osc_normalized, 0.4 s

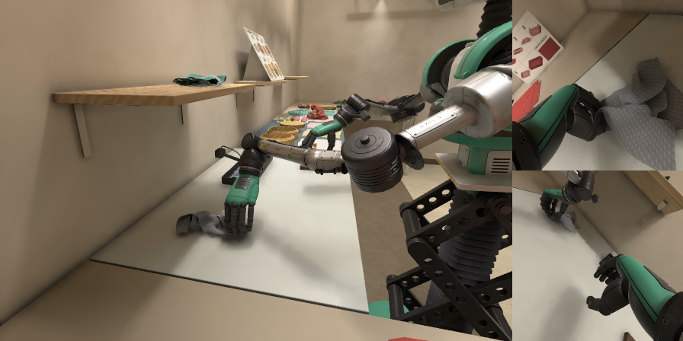R 430 -91 128, 16 8 -98, 87 46 18, 40, tips 15 19 124, 21 74 125, 4 74 125, -12 75 122, -27 77 109. L 571 274 23, 0 0 -100, 2 -100 0, 20, tips 15 -28 124, 21 -63 125, 4 -63 125, -12 -64 121, -27 -64 109. Base. Camera 288 868 406, 34 -88 -33, -93 -36 0

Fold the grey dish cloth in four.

[0.000, 0.000, 0.000, 0.000, 0.000, 0.000, 0.16, 0.000, 0.000, 0.000, 0.000, 0.000, 0.000, 0.000, 0.000, 0.000, 0.000, 0.000, 0.000, 0.000, 0.000, 0.000, 0.000, 0.000, 0.000, 0.000, 0.000, 0.000, 0.82, 0.001, -0.026, 0.001, 0.000, 0.029, 0.000, 0.000, 0.037, 0.000, 0.000, 0.030, 0.000, -0.001, 0.044, 0.000, 0.000, 0.000, 0.000]
